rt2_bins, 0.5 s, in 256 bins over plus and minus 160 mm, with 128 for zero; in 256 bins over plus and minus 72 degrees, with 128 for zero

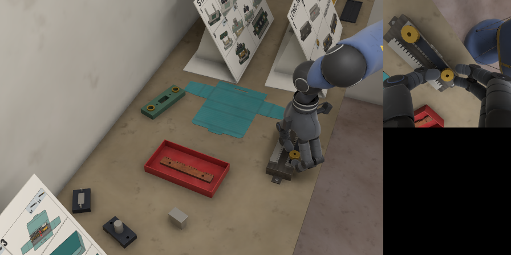R 493 -138 45, 0 0 -100, -92 39 0, 29, tips 0 -26 159, 15 25 160, -15 25 160. Base. Camera 86 670 987, 50 -52 -69, -73 -69 -1

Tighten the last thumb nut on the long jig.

0 127 129 128 128 128 218 207 128 128 128 128 128 128 128 128 128 128 128 128
